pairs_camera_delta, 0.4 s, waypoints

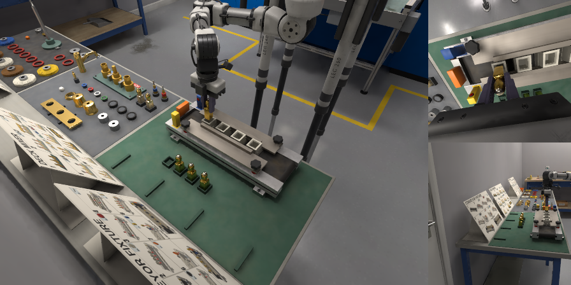R -21 -125 887, 0 68 73, 78 46 -43, 21. Base. Camera 715, 0 -69 -73

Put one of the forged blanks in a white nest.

position x=+1 y=+5 z=+4 rotation rx=+0.0 ry=+0.1 rz=+0.0 grip=-21 | base forward=+0 left=+0 turn_left=+0.0
